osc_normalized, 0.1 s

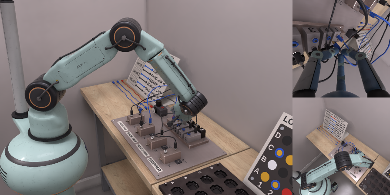R 507 -179 117, 38 70 -60, 17 59 79, 8, tips 0 -16 147, 8 5 147, -9 4 147. Camera -279 -1015 755, 53 73 -44, 81 -59 -2

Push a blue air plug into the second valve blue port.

[0.000, 0.002, -0.013, 0.006, -0.010, 0.001, 0.93, 0.000, 0.000, 0.000, 0.000, 0.000, 0.000, 0.000, 0.000, 0.000]
